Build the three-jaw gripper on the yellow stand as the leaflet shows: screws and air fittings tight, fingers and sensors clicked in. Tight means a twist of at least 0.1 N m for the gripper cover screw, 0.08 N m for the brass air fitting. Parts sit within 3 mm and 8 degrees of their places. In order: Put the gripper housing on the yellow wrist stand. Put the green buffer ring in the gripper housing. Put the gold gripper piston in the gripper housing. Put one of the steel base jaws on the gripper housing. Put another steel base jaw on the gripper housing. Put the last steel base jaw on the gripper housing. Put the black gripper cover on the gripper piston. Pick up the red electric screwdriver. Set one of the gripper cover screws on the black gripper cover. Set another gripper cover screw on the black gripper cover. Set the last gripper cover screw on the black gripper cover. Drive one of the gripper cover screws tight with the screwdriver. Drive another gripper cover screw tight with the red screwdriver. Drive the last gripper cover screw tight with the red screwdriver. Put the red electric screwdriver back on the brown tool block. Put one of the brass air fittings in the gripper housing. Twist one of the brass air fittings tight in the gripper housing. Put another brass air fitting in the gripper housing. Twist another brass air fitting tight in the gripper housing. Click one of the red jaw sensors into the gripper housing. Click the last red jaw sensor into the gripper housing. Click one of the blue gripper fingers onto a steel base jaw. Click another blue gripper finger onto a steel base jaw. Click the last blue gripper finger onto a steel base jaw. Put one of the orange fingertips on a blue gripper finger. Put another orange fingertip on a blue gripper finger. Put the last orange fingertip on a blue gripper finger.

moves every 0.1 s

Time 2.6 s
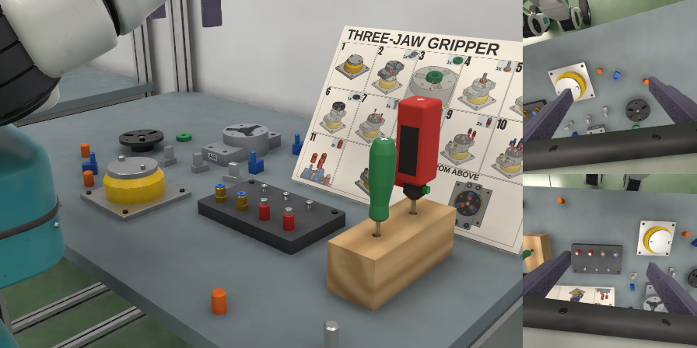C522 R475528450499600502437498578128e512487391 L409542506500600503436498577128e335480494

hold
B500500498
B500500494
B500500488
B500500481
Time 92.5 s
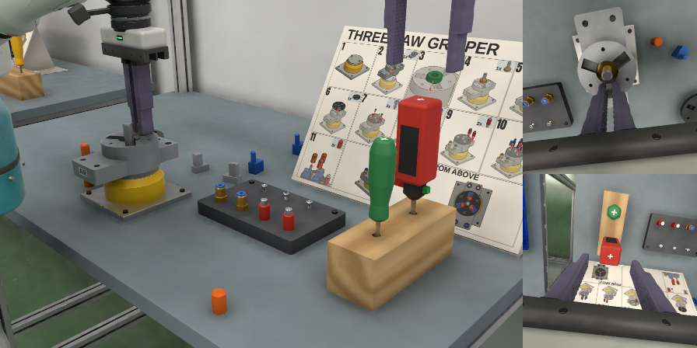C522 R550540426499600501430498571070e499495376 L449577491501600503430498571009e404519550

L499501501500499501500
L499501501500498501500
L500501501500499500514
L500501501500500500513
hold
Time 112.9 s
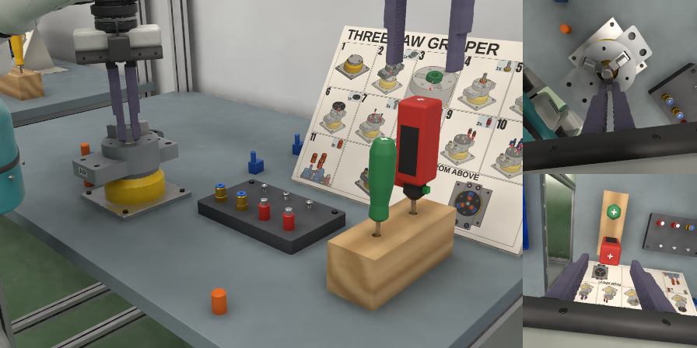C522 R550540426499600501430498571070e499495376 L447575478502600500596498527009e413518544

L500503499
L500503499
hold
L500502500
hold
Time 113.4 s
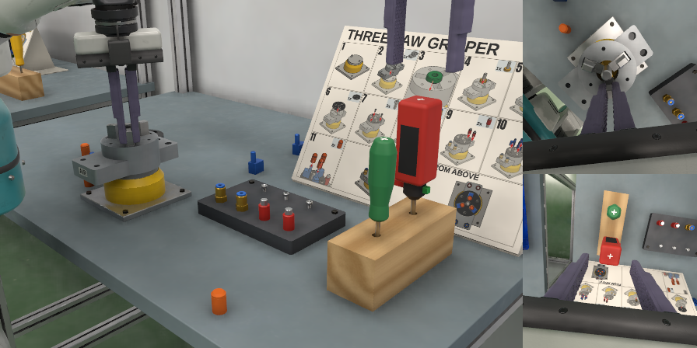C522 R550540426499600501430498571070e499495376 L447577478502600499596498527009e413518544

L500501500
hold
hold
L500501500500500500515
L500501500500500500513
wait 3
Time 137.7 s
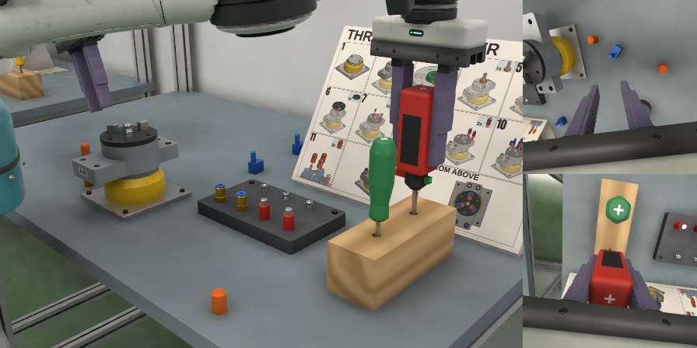C522 R551569426498600502430498571042e502509370 L421576528524595478432533566036e331517554

R500475500
R500474500
R500476500
R500477500e497487503
R500481501
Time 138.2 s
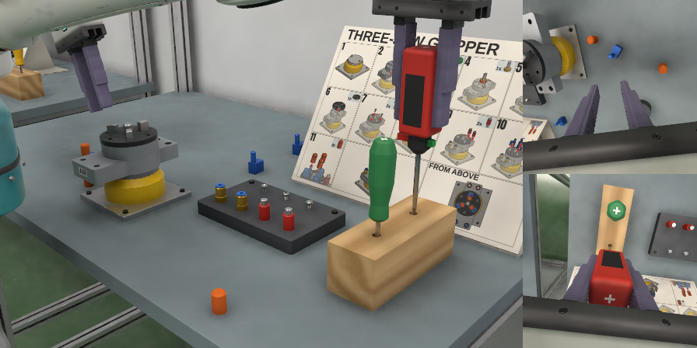C522 R551556426499600502430498571042e501503372 L421576528524595478432533566036e331517554

R499486501
R499492501
hold
hold
hold
R496499503
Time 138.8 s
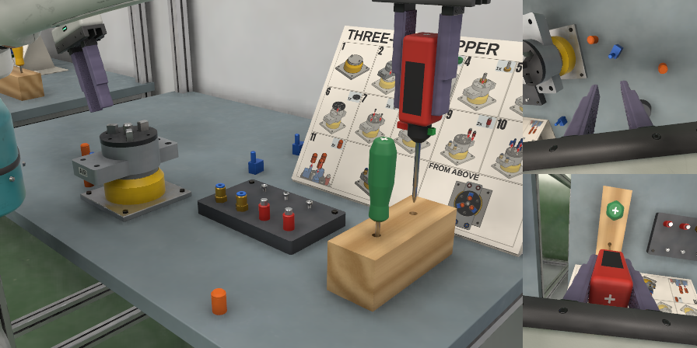C522 R551554426499600501430498571042e501501373 L421576528524594478432533566036e331518554

R491499508
R483499516
R477499523
R473500526
R472500527e499497508
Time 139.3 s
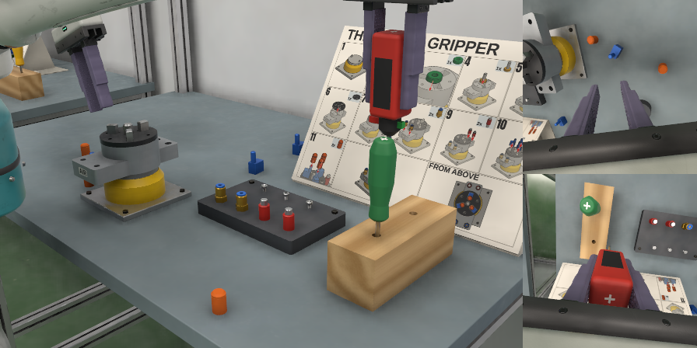C522 R541554436499600501430498571042e501502375 L421576528524595478432533566036e331518554

R472499526e499496509
R472497526e499496511
R471497526e499497513
R471498526e499497514
R472502527e499499516
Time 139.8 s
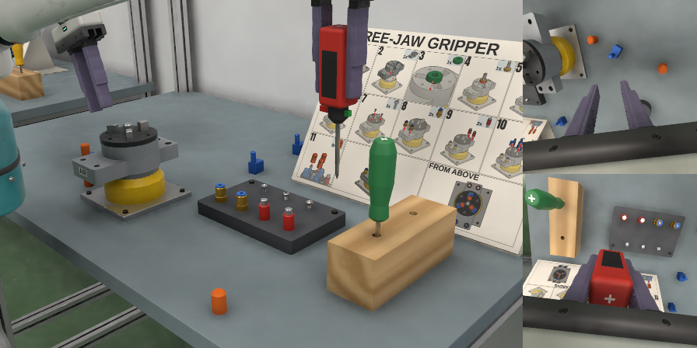C522 R526554450499600501430498571042e501500381 L421576528524595478432533566036e331517554

R474508526e499502517
R483519518e500507511
R492526510
R498522503
R500514500
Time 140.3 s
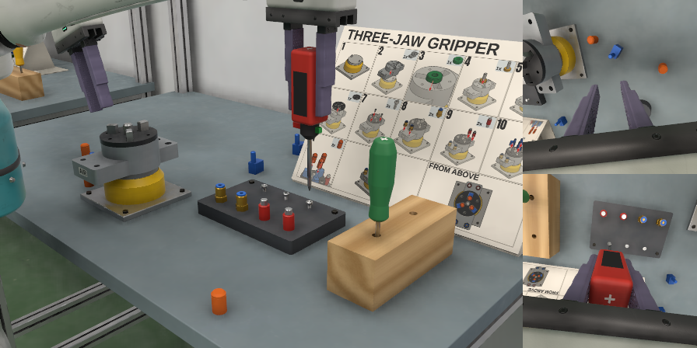C522 R518563459498600501430498571042e501503387 L421576528524595478432533566036e331518554

R500506499
hold
R500499500
hold
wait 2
R499499499
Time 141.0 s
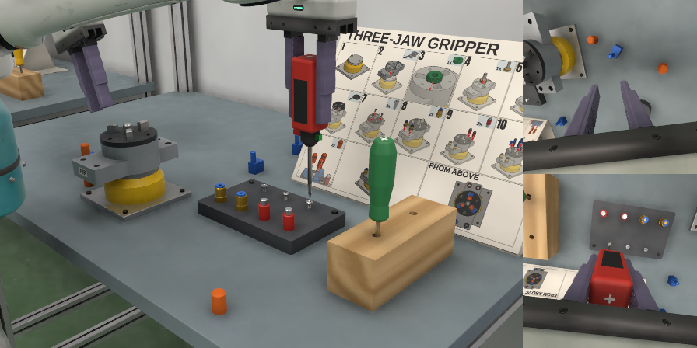C522 R518565459499600501430498571042e501504386 L421576528524594478432533566036e331518554

R499499498
hold
R500499499
hold
hold
hold
hold
hold
hold
hold
hold
hold
R500498500
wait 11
R499500499
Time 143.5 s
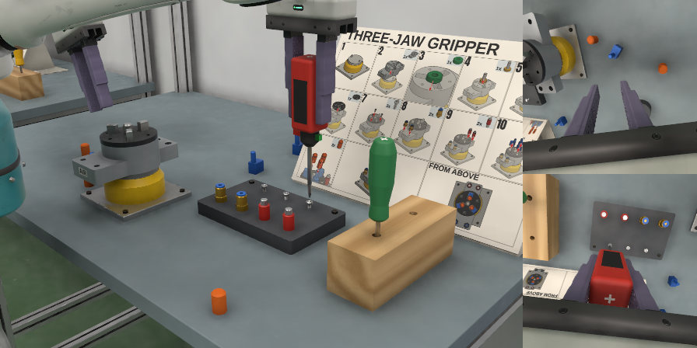C522 R518565458499600501430498571042e501504386 L421576528524594478432533566036e331518554

hold
R500501500
R500501500
R500501500
R500501500
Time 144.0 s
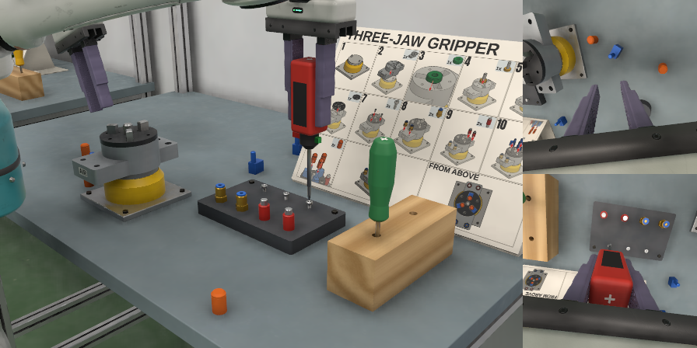C522 R518566458499600501430498571042e501505385 L421576528524594478432533566036e331518554

R500501500
hold
R500500500
R500501500
R500501500
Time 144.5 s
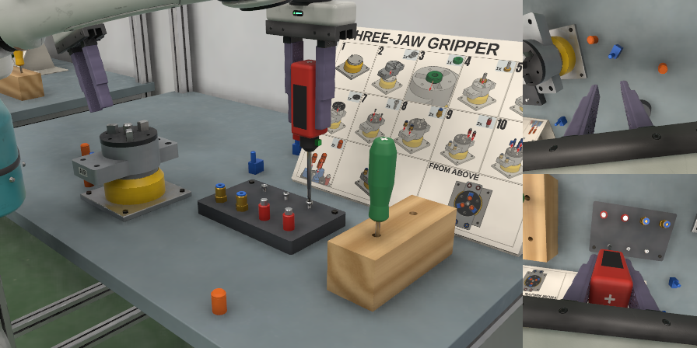C522 R518567458499600501430498571042e502505385 L421576528524594478432533566036e331518554

R500501500
hold
R500501500
hold
R500499500
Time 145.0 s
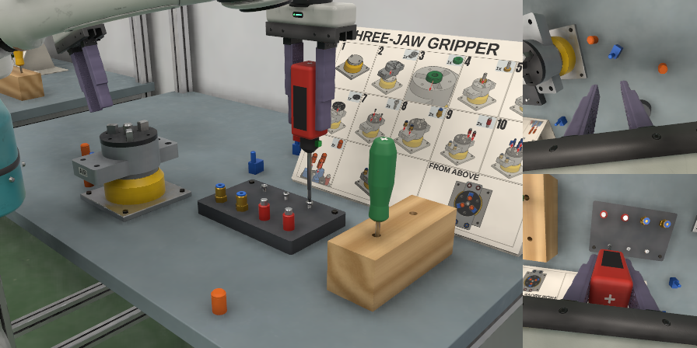C522 R518568458499600502430498571042e502506385 L421576528524594478432533566036e331518554

hold
hold
hold
hold
hold
R500500500
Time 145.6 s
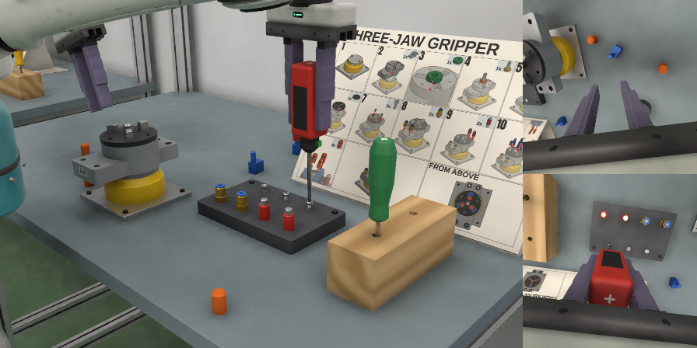C522 R518568458499600501430498571042e502506385 L421576528524594478432533566036e331518554

hold
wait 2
R500501500
hold
hold
R500500500
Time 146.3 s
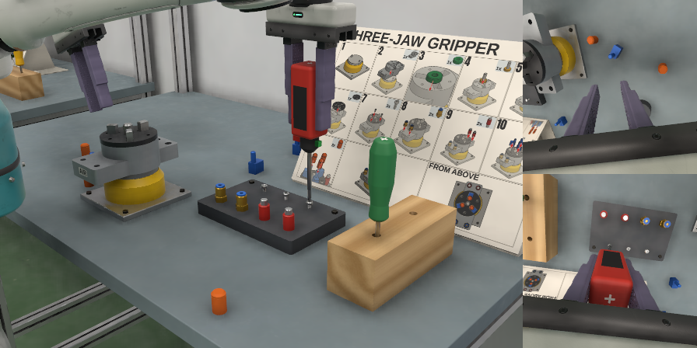C522 R518568458499600501430498571042e502506385 L421576528524594478432533566036e331518554

hold
hold
hold
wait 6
R500498500
hold
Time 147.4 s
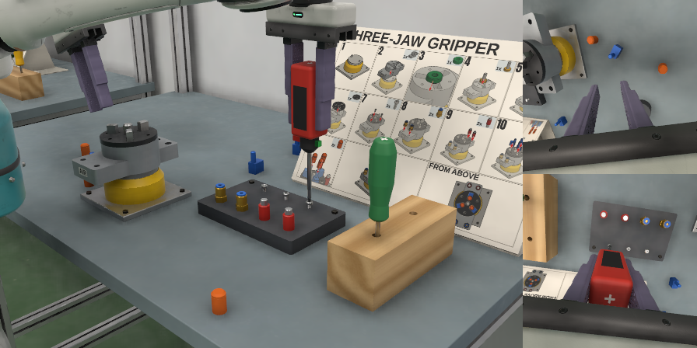C522 R518567458499600501430498571042e502506385 L421576528524594478432533566036e331518554

R500496500
R500495500
hold
hold
hold
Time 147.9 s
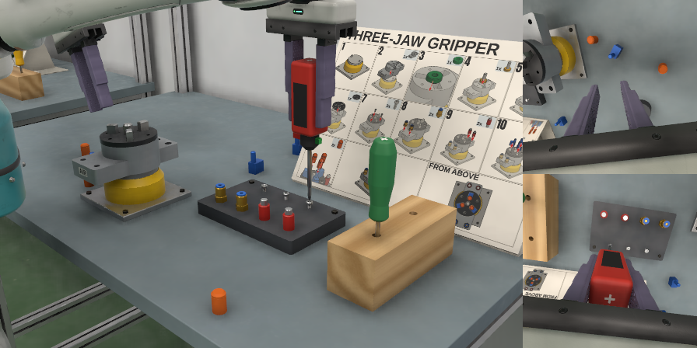C522 R518566458499600501430498571042e502505385 L421576528524594478432533566036e331518554

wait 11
R500499501
hold
R500499500
hold
hold
hold
hold
hold
hold
R500498501
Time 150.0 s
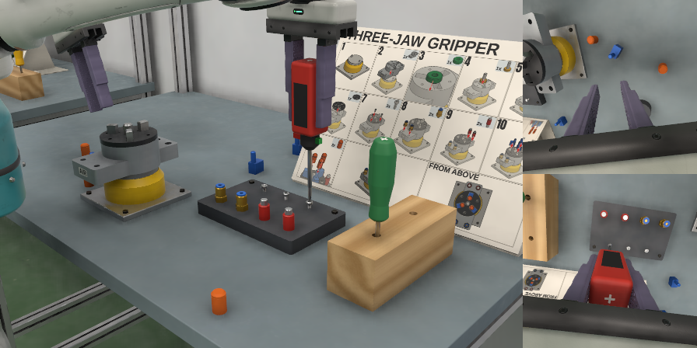C522 R518567458499600501430498571042e502505386 L421576528524594478432533566036e331518554

hold
R499498500
hold
hold
hold
hold
hold
hold
hold
hold
hold
hold
hold
hold
R500499500
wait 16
R500499499
hold
hold
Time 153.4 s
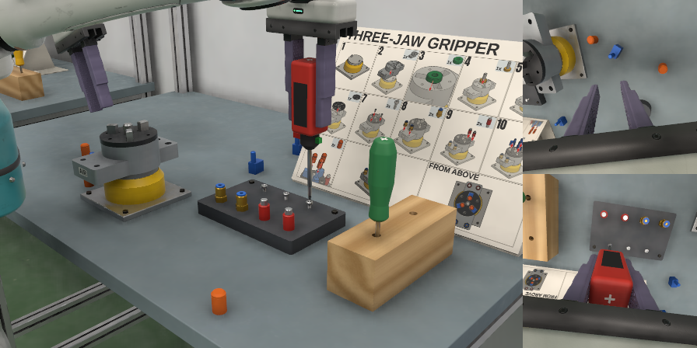C522 R518566458499600501430498571042e502505385 L421576528524594478432533566036e331518554

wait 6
R500500500
hold
R499501500
R499501500
R500501500
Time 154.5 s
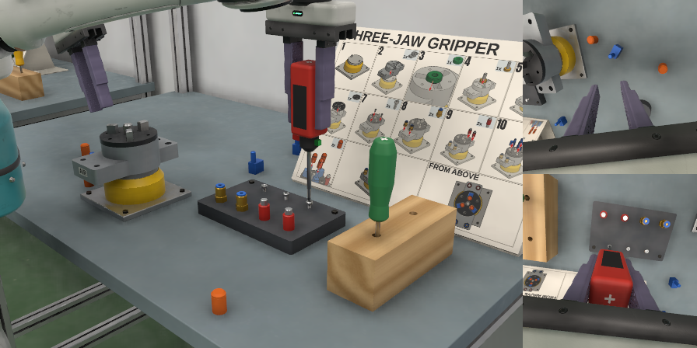C522 R518567458499600501430498571042e502506385 L421576528524594478432533566036e331518554

hold
R500501500
R500501500
R500501500
hold
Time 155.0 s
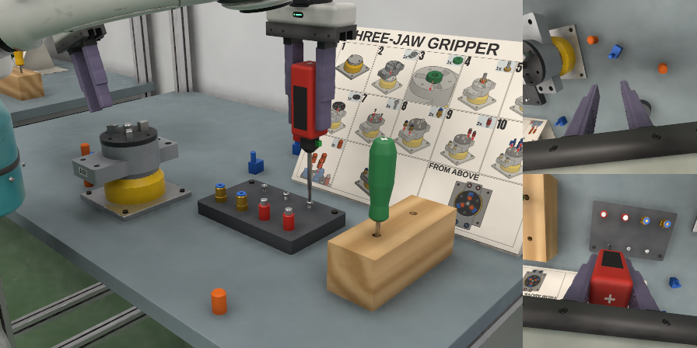C522 R518568458499600501430498571042e502506385 L421576528524594478432533566036e331518554

hold
hold
R500499500
hold
hold
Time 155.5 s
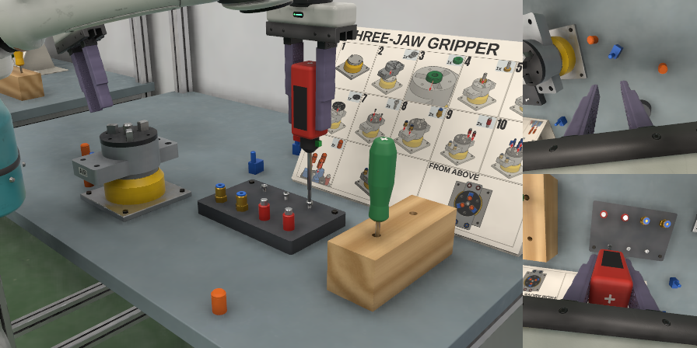C522 R518568458499600501430498571042e502506386 L421576528524594478432533566036e331518554

hold
hold
hold
R500500500
R500501500
hold
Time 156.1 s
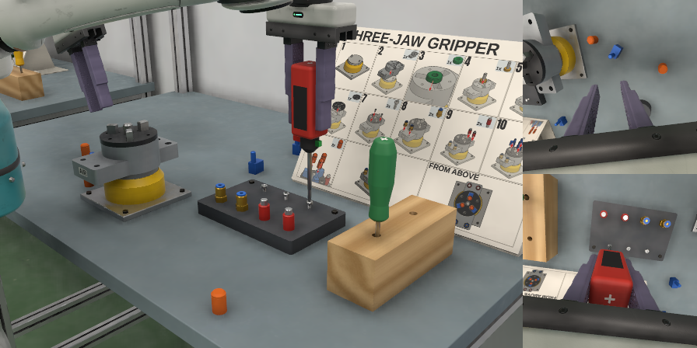C522 R518568458499600501430498571042e502506386 L421576528524594478432533566036e331518554

hold
hold
hold
hold
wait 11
R500500500
